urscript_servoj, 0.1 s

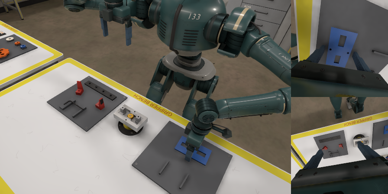R joints 99 44 -61 124 -64 114 -93, 313 -162 1109, 0 0 -100, 0 100 0, 110. L joints 82 62 -103 117 -103 74 -29, 384 263 821, 0 0 -100, 100 7 0, 88. Torso joints 365. Base. Camera 825 345 1459, -60 -42 -68, -59 80 3
servoj([1.7246, 0.7647, -1.0724, 2.1568, -1.1108, 1.9936, -1.6203]) # right
rq_move(0) # right
servoj([1.4343, 1.0854, -1.7917, 2.0437, -1.7930, 1.2966, -0.5053]) # left
rq_move(51) # left
set_torso([0.365])
set_base([0.000, 0.000, 0.0000])

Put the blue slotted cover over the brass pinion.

rq_move(144) # left
